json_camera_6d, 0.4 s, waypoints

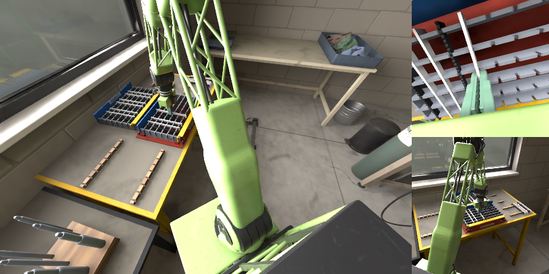R -201 -131 879, 0 65 76, 28 -73 62, 3. Base. Camera 627, 0 -65 -76
{"arm": {"position": [-0.201, -0.131, 0.879], "rotation": [-0.961, -0.211, 0.181, 0.278, -0.730, 0.624], "gripper": 0.003}, "base": [0.000, 0.000, 0.000]}

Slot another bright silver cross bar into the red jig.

{"arm": {"position": [-0.202, -0.125, 0.887], "rotation": [-0.961, -0.211, 0.178, 0.276, -0.730, 0.625], "gripper": 0.000}, "base": [0.000, 0.000, 0.000]}
